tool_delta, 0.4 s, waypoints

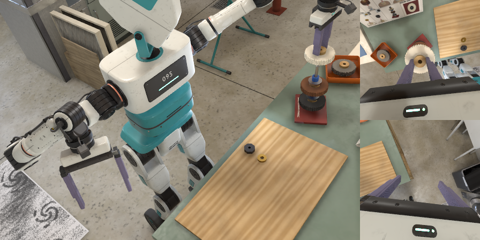R -345 827 520, 11 94 -32, -95 0 -32, 128. L 396 834 1073, 0 100 0, -73 0 -69, 40. Camera 1166, -11 72 68, 99 15 0

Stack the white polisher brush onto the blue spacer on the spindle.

R500500500 L500499506500500500492
